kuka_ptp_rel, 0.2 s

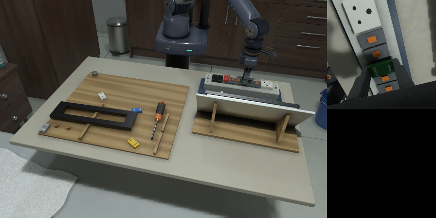R joints -40 52 68 0 60 -44, 482 347 78, 1 0 -100, 99 -12 1, 42. Torso joints 492. Base. Camera 1483 125 715, -76 -10 -64, -14 99 0

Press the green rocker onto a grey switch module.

PTP_REL {A1 0.10, A2 -0.92, A3 0.36, A4 0.11, A5 0.32, A6 -0.18}
GRIP(56.4)
